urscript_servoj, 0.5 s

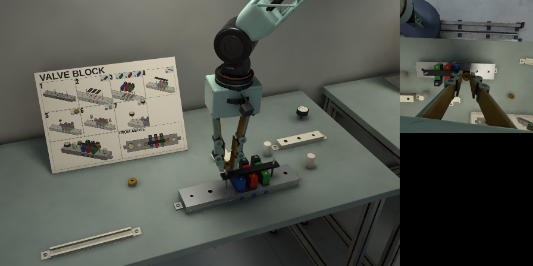R joints 39 28 112 1 39 56, 561 -431 129, 1 0 -100, 99 -11 1, 24. Torso joints 24. Camera 928 338 823, -28 -76 -58, -94 34 1
servoj([0.6854, 0.4944, 1.9597, 0.0117, 0.6778, 0.9861])
rq_move(220)
set_torso([0.024])

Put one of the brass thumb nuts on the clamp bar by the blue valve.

servoj([0.6825, 0.5097, 1.9666, -0.0008, 0.6593, 0.9986])
rq_move(255)
